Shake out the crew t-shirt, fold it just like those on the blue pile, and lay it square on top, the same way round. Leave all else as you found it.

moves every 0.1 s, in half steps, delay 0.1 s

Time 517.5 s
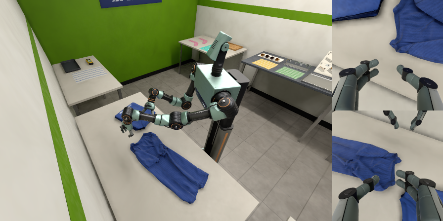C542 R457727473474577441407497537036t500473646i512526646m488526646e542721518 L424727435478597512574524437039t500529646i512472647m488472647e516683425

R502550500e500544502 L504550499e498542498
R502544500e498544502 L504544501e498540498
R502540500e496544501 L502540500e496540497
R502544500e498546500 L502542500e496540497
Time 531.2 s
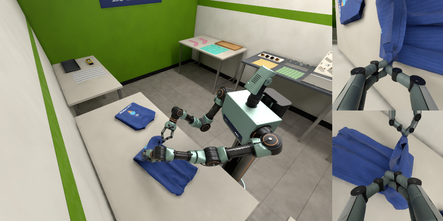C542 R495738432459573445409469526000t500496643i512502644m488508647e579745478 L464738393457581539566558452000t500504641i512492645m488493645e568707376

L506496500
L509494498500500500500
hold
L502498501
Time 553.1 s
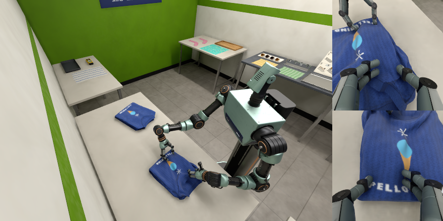C542 R505769415537583458434492426063t500459645i512539647m488540647e560720462 L548763381464574557591516538037t500528646i512475646m488474647e644744354

L512456492
Rm500500499 L509472496
L504488499t500499500
hold
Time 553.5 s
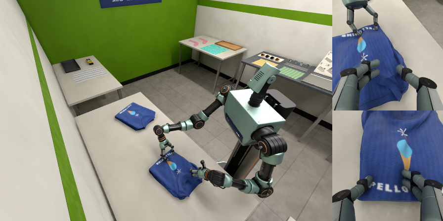C542 R505769415537583458434492426063t500459645i512539647m488539646e560720462 L550755379464573558592515537036t500527646i512475646m488474647e644743346

Rm500501500
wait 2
Rm500500501 L500500502
L498500502
Rt500500501
hold
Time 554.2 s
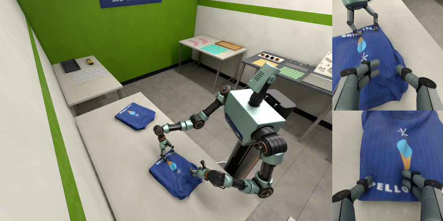C542 R505769415537583458434492426063t500459645i512539647m488540646e560720462 L550755379464573558592515537035t500527646i512475646m488474647e644743346

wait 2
L493504493498496498500t500508500i500492501m500492500
Rt500499500 L487508483497490495500t500504500i500496501m500496500
L482512478497488493500t500511500i500489500m500489500
L482510478498490491500t500502500i500497500m500497500
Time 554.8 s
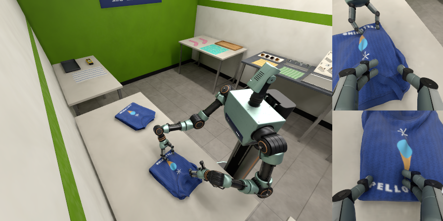C542 R505769415537583458434492426062t500460646i512539647m488540647e560720462 L548756377464574556591514539044t500531646i512470647m488470647e643743346

L482510478498490491500t500510500i500490500m500490500
L482510478498488491500t500503500i500497500m500497500
L482510478497488493500t500511500i500489500m500489500
L482510478497490493500t500503499i500497499m500497499
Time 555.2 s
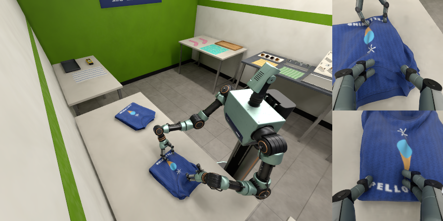C542 R505769415537583458434492426063t500459646i512539647m488539647e560720462 L544758373464577552588509546059t500539646i512463647m488463647e639743344

L482510478498490491500t500510499i500490499m500490499
L483512481498490491500t500515500i500484500m500484500
L490518488t500522500i500477500m500477500
L496524497t500527500i500478501m500478501
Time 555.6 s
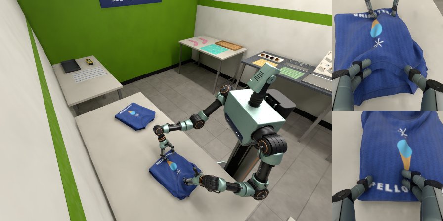C542 R505769415537583458434492426063t500459646i512539647m488539647e560720462 L540761367465580548585505553086t500552646i512449647m488449647e635742344

L502528500t500518500
L502526502i500489499m500489499
L500520502t500503499
L500512502
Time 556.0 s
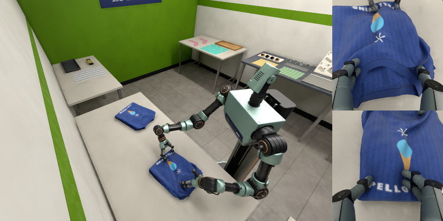C542 R505769415537583458434492426063t500459646i512539647m488539647e560720462 L540767367465580548585505553126t500574646i512429647m488429647e636743345

L500508502t500501500
L502508500
L507506497
Rt500500499 L511502494
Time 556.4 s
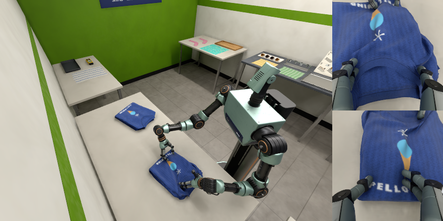C542 R505769415537583458434492426063t500459646i512539647m488539647e560720462 L540769367465580548585505553126t500575645i512427647m488427647e637743346

L514500492
L514500492m500499500
L514500492498500502500
Rt500500501 L516500493t500500499
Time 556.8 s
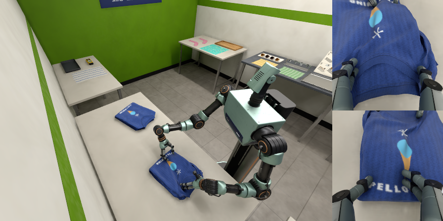C542 R505769415537583458434492426063t500459645i512539647m488539647e560720462 L542769366465580548585505553126t500575646i512426647m488426647e639742343

L516500493
L514500492t500501499
L512500492
L514500492
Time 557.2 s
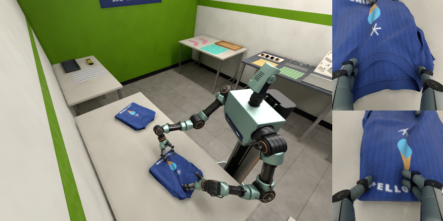C542 R505769415537583458434492426062t500460645i512539647m488539647e560720462 L545769364465581547584506553126t500575645i512426647m488425647e644740338

L514498492
L513496494
L511486494
Rt500499501 L509472494
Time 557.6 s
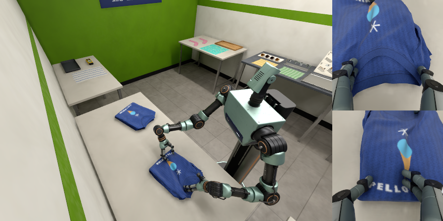C542 R505769415537583458434492426062t500460645i512539647m488539647e560720462 L548769362465581547585506553126t500575645i512426647m488425647e647738334

L509462496t500500501
L505462497498502502500t500496501i500503500m500504500
L484468497495510505500t500492503i500505502m500506502
L464472497490520508500t500497500i500503500m500503500
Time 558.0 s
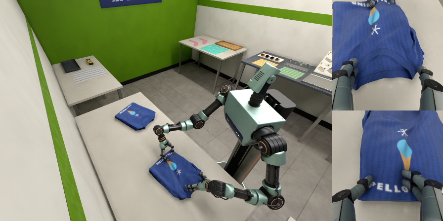C542 R505769415537583458434492426063t500459646i512539647m488539647e560720462 L549762361464581547585507552126t500573646i512428647m488428647e645736329

L451476499488528510500t500497499i500504499m500504499
L449476499486528512500i500503499
L451476499486528512500t500497499i500504499m500503499
Rm500501501 L451476499486528512500t500497500i500505500m500505500
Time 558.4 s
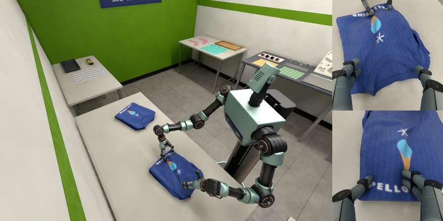C542 R505769415537583458434492426063t500459646i512539647m488539647e560720462 L541758360467582547591516537119t500569646i512433647m488433647e635738333

L451478499488528510500t500496500i500505500m500505500
L451476501488528510500t500493500i500505500m500505500
L451476499486526512500t500491500i500505500m500505500
L451476499486528512500t500494500i500505500m500505500
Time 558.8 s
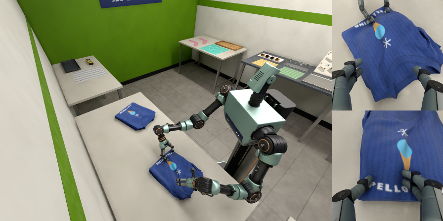C542 R505769415537583458434492426063t500459646i512539647m488539647e560720462 L529753360470584546595527514107t500563646i512439646m488439647e616739341

L453476499486528512500t500493500i500505500m500505500
Rm500501500 L455476502488526510500t500500499i500505500m500505500
L471484501493516507500t500500499i500504500m500505500
Rt500500499 Lt500499500
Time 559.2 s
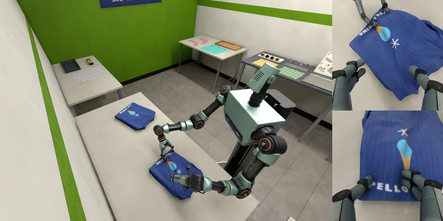C542 R505769415537583458434492426063t500459646i512539647m488539647e560720462 L520749360472586543594534493095t500557645i512445646m488444646e605736344

R504506501 Lt500497500
Lt500494501i500506500m500505500
R504504501m500501499 L499500504t500497500i500503500m500502500
R505488505t500500501 L490502510496504499500t500496501i500504501m500504501
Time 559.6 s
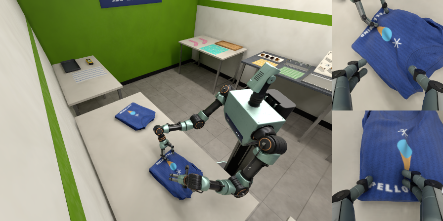C542 R505769415537583458434492426063t500459645i512539647m488540647e560720462 L519749359472586543593535492090t500554645i512447646m488448646e605736344

R507472507 L480504519492510499500t500490500i500508500m500509500
R508458510 L475504524490512500500t500501500i500502500m500502500
R508456510i500499500m500499500 L475504526490512500500t500493500i500507500m500507500
R513470509496512499500t500501500m500498500 L475504526488512500500t500501500i500499500m500498500
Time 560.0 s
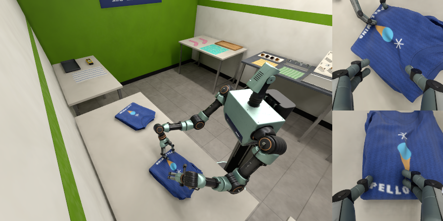C542 R506764416537583458433492426063t500459646i512539647m488540646e562722462 L515750363475588541593534484078t500549646i512454647m488454647e599735352

R515484509494524497500m500500501 L475504526488514500500t500497500i500504500m500504500
R514494511493530497500t500505499i500497499m500497500 L475504524490514500500t500491499i500509499m500509499
R513496509493532497500t500502500i500498500 L475504524490512498500t500500499i500501500m500501500
R515498509493532497500t500506500i500496500m500495500 L475506524490512498500t500495500i500504500m500504500
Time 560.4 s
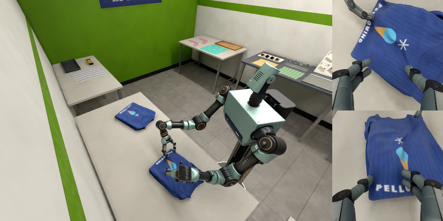C542 R508761417530580449422490438059t500462645i512537646m488539647e568728466 L510751368479591536591532473066t500543646i512460646m488460646e592732360

R515496509493530497500t500501500i500499500m500498500 L475504524490512500500t500501500i500498500m500498500
R515496509493530497500 L475504524490512500500t500499500i500499500
R515496507493532495500i500499500m500499500 L475504526490512500500i500501500m500501500
R515496507493532497500 L475506526490514500500t500496500i500504500m500504500
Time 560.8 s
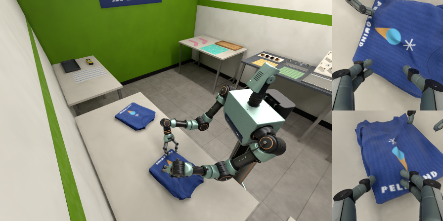C542 R511760419520577439410489457055t500464645i512536646m488536646e576735470 L504753372483593532589528463067t500543645i512459646m488459646e586729367

R515496507493532497500i500500501m500500501 L475506524490514500500t500497500i500503500m500503500
R515496507493532497500t500504500i500498500m500497500 L474504521490512500500t500491500i500506500m500506500
R515498507494532497500t500502500 L475504524490512500500t500497500i500502500m500502500
R515496507494530497500t500506499i500495499m500495499 L475504524490512500500t500495500i500504500m500504500
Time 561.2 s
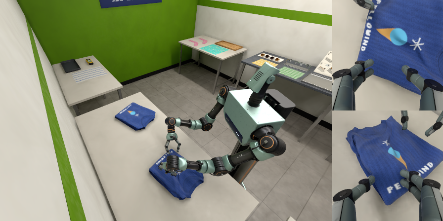C542 R513760420507574433403490479052t500465645i512535647m488535647e585740473 L499754377486595526585525453057t500537645i512463646m488463647e581724372

R515496507493532497500t500501500i500498500m500498500 L475504524490512500500t500490498i500509499m500509499
R515496507493532497500t500504500i500497500m500497500 L475504524490512500500t500498500i500502500m500502500
R515498507493530497500t500500501i500500501m500500501 L475504524490512500500t500494499i500505499m500505499
R515496507493530497500 L475506524490514500500t500503501i500499501m500499501
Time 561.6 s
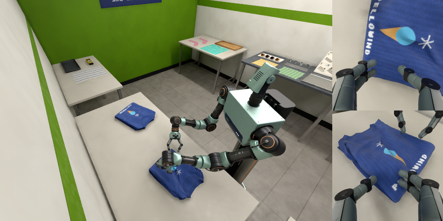C542 R515759421495571430400492499047t500468645i512532646m488532646e593742475 L494755381488597521581522445045t500531645i512469646m488469646e577720375

R515496507493532497500t500500501i500499500m500499500 L473504523490514500500t500500501
R515496505494532497500 L475504524490512500500i500500501m500500501
R515496505494530497500 L477504522490512500500i500501500
R509496504496520499500 L487502514
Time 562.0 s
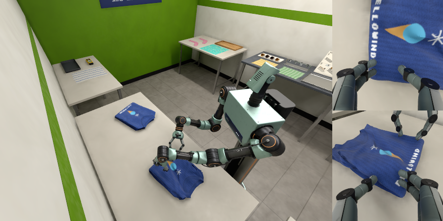C542 R518758423479568429403495524045t500469646i512531647m488531647e606745475 L488757387491599515575516436046t500532646i512468647m488468647e571712379

R504498501t500500499 L497498506498502502500
hold
hold
L502498498
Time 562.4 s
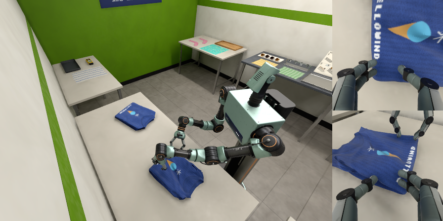C542 R518758423475567430405496530044t500469645i512531647m488531647e608745475 L486757388491599513573515434045t500531646i512469647m488469647e571711380

hold
hold
L505498497
hold
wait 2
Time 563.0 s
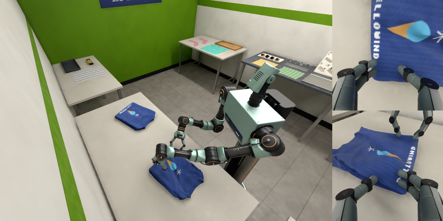C542 R518758423475567430405496530045t500469645i512531647m488531647e608745475 L487757387491599513573515434045t500531646i512469647m488469647e571711379

B501500500
B509500498
B522500494
B532500492
R492504499 B531501492
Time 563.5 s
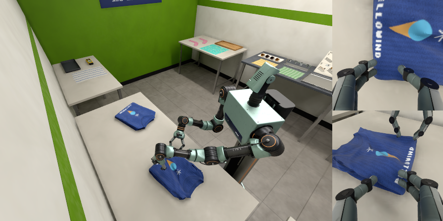C542 R514758423474566430405495531045t500469645i512531647m488531647e601745474 L482756388490599513572516433045t500531646i512469647m488469647e563711379

L496502499 B519501495
hold
hold
hold
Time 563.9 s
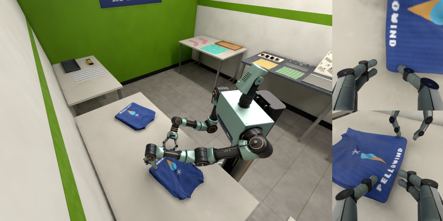C542 R504759423474567430405496532045t500469645i512531647m488531647e597745473 L472759388492599513572515432045t500531646i512469647m488469647e558711379

hold
hold
hold
hold
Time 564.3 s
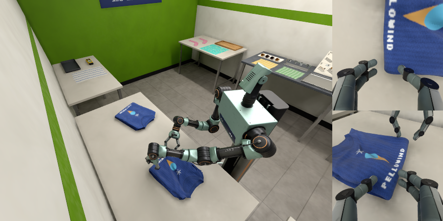C542 R507758423473567430405496532045t500469645i512531647m488531647e597745473 L474757389491599513572515432045t500531646i512469647m488469647e558711379

hold
hold
hold
R500510500502500500500 L500512502496500497500i500501500m500501500
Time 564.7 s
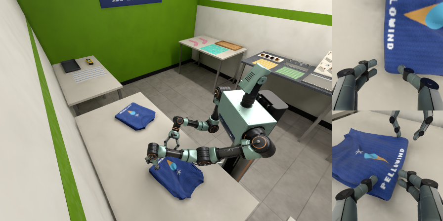C542 R507758423473567430405496532045t500469645i512531647m488531647e597745473 L474757389491599513572515432045t500531646i512469647m488469647e558711379

R500520502502502502500m500499500 L500522502492502497500
R501526504504502503500 L501528504490502496500
R503526505504502503500 L503526505492502497500t500499500i500501500
R503524505504502503500t500504500i500497500m500497500 L503526507493502495500
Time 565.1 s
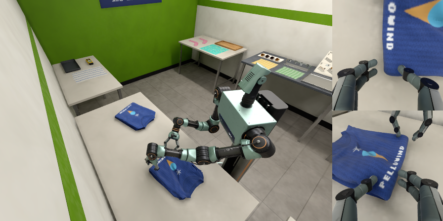C542 R506762424472568432406494533044t500469645i512531647m488530647e599745473 L474762389494599508572510431045t500531646i512470647m488470647e557709380

R501524504t500501500i500499500m500499500 L501526504492502497500
R500522502502500502500 L502522502
R502520500m500501500 L504520501498500500500
R502516500 L504516501
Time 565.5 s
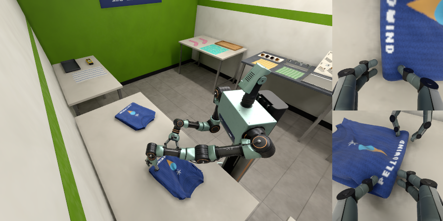C542 R506767425471568433406493533041t500470645i512529647m488528647e600745474 L474767390496600504571506430043t500531646i512470647m488470647e556707380

R502514500t500499500 L502514498
hold
L502504500500500500500
Rt500499501 Lt500501500
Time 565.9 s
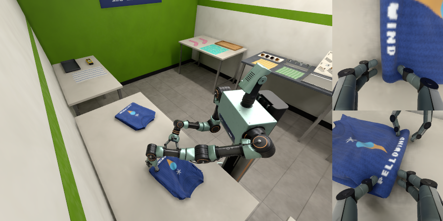C542 R506769425470568433406492533042t500470645i512529647m488529647e601745474 L474769390496600504571506430043t500530646i512470647m488470647e555706380

hold
hold
R502504498 L504506501m500501500
R504506499t500505499i500496499m500496499 L504508501t500495499i500504499m500505499
R504506499t500503500i500497500m500497500 L504508501t500497500i500504500m500504500
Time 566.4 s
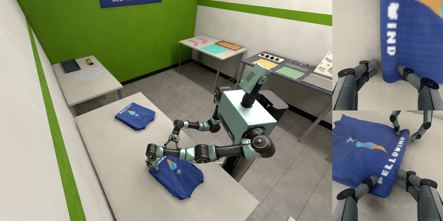C542 R506770425471568433406492533042t500470646i512529647m488529647e601745474 L474770390496600503571505430043t500530645i512470647m488470647e555706380

R502506498502502500500t500508498i500494499m500494499 L504508499t500492498i500507498m500507498
Rt500516495i500488497m500488497 Lt500481494i500514496m500514496
Rt500519494i500486496m500486496 Lt500498500i500502500m500503500
Rt500512497i500491498m500490498 L502504502t500496500i500504500m500504500
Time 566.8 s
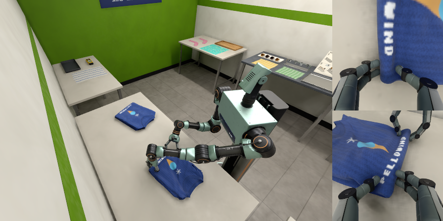C542 R507770424470568433406493534022t500481643i512521645m488521645e601746474 L474770390496600504571505430021t500518642i512480644m488480644e555707380

R502500500t500503500i500496500m500496500 Lt500502502i500501501m500501501
Rt500498502i500500501m500499501 Lt500501501i500501500m500501500
Rt500497502i500501501m500500501 Lt500502502i500500501
Rt500497502i500502501m500501501 Lt500503502
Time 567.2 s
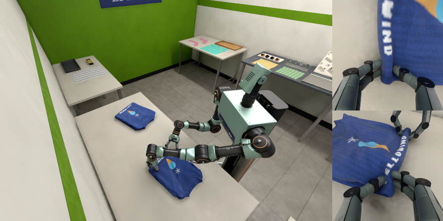C542 R507770424470568433406492534012t500487642i512516644m488516645e602745474 L474770390496600504571505430021t500519643i512480645m488481645e555707380

Rt500496502i500502501m500501501 Li500499501m500499501
Rt500494502i500504501m500503501 L504504499t500504502i500498501m500498501
Rt500491503i500506502m500506501 Lt500505502i500497501m500497501
Rt500490503m500506501 Li500497500m500497500
Rt500490503i500504501 Lt500506502
Rt500491502 Lt500506502
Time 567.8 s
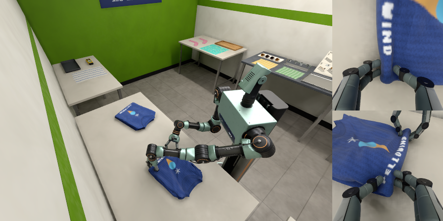C542 R506770425470568433406492534024t500481644i512522647m488522646e602745474 L474770390496600504571505430026t500520644i512477647m488478646e555707380

Rt500491502 Lt500507502
Lt500508502
R504504499t500501500i500498499m500498499 Lt500501501i500502500m500501500
Rt500506499i500495499m500495499 L507506497t500494499i500506499m500505499
Rt500502500i500498500m500498500 Lt500488496i500510497m500510497
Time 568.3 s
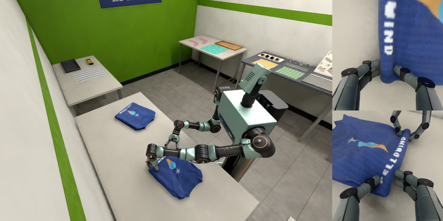C542 R506770425470568433406492534029t500476645i512523647m488523647e602745474 L474770390496600504571505430028t500522644i512477646m488477646e555707380

R502502498t500505499i500495499m500495499 Lt500486496i500512497m500512497
Rt500506499i500494499m500494499 Lt500492498i500507498m500507498
Rt500510496i500491497m500491497 L502504500
R502502500t500509497i500492498m500492498 Lt500499500i500502500m500502500
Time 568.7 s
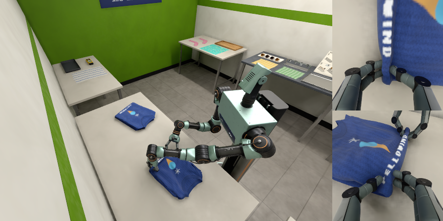C542 R507770424470568433406492534017t500483644i512517646m488517645e602745473 L474770389496600504571505430010t500512642i512485644m488485644e556707380

Rt500510496i500491497m500491497 L504504499t500498500
R502500498t500507499i500494499m500494499 Li500503500
Rt500503500i500497500m500496500 Lm500503500
Rt500500501i500499501m500499501 Lt500498500i500503500
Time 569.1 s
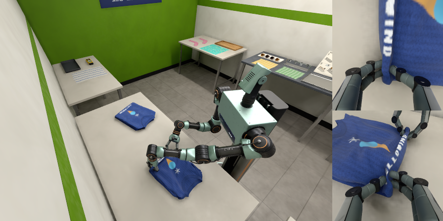C542 R507770424470568433406492534004t500490642i512511644m488512644e602745473 L474770389496600504571505430010t500512642i512485645m488485645e556708380

Lt500497499i500504499m500504499
Rt500498501i500500501m500499500 Lt500491497i500508497m500509497
R504500499t500495502i500503501m500502501 L504506499t500487495i500512496m500512496
Rt500499501i500499500m500499500 Lt500479490i500517493m500517493
Rt500505499i500495499m500495499 L506506499
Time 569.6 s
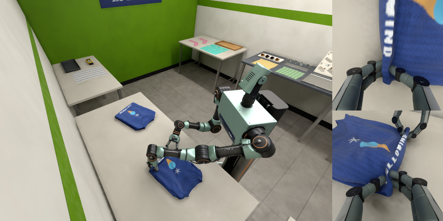C542 R507770424470568433406492534007t500488643i512512646m488513646e602745473 L474770389496600504571505430006t500511642i512488645m488487644e556708380

Rt500508497i500492497m500492497 L504506499t500482491i500514494m500514494
L504506499t500484492i500513495m500513495
Rt500507497i500493497m500493497 Lt500482491i500515494m500515494
Rt500510496i500491497m500490497 Lt500479488i500518492m500518492
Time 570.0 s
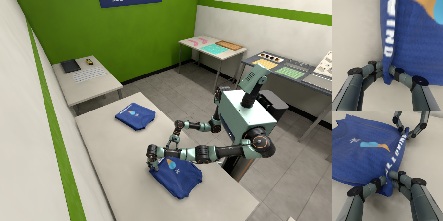C542 R507770424470568433406492534003t500490643i512510645m488511645e602745473 L475770389496600504571506430004t500509642i512488645m488488645e556708380

R502500498t500512495i500490496m500489496 Lt500478488
Rt500519490i500485493m500483493 Lm500519492
R504500499t500522488i500482492m500481491 L507506497
Rt500522487i500481491m500480491
Rt500523486m500479490 Li500519492
Ri500480490
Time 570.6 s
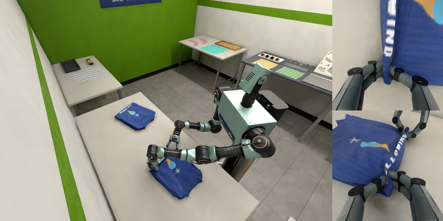C542 R508770424470568433406492534001t500492643i512509645m488511645e603745473 L475770389496600504571506430004t500509642i512489645m488488645e557709380

hold
Lt500478487
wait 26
R500488500 L502496498502500500500
R495478503500500498500 L500484500506498503500
R493470505 L498476500507498505500
R493468505501502496500 L496470501509498508500
R493468505 L494468501509496506500
